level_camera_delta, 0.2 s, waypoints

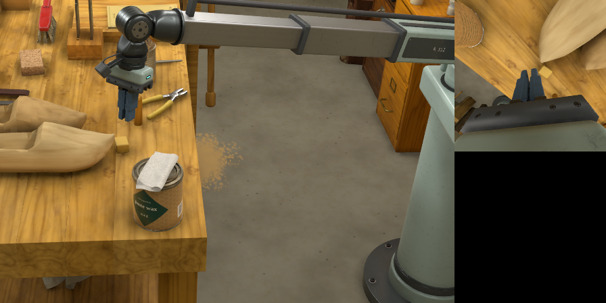R -189 938 1497, -9 99 -12, -88 -2 47, 7. Camera 1074, 3 57 82, 100 -5 0

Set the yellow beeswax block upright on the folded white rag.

R498505509504483502535
